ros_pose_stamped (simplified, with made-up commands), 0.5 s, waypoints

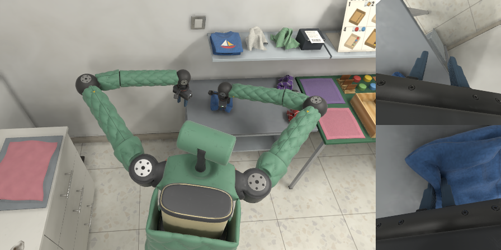R 740 -86 751, 17 0 -98, 98 4 17, 12. L 641 159 862, 0 0 -100, 50 87 0, 40. Base. Camera -488 7 2120, 61 6 -79, 14 -99 3
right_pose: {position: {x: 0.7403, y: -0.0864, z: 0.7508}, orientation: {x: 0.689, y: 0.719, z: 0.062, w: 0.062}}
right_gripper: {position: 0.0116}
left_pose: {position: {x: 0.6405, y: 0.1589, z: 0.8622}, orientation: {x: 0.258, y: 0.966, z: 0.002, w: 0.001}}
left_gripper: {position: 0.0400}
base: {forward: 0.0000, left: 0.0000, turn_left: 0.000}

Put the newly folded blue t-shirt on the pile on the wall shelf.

right_pose: {position: {x: 0.7172, y: -0.0865, z: 0.7843}, orientation: {x: 0.689, y: 0.720, z: 0.059, w: 0.062}}
right_gripper: {position: 0.0063}
left_pose: {position: {x: 0.6401, y: 0.1592, z: 0.8619}, orientation: {x: 0.259, y: 0.966, z: 0.000, w: 0.001}}
base: {forward: 0.0000, left: 0.0001, turn_left: 0.001}
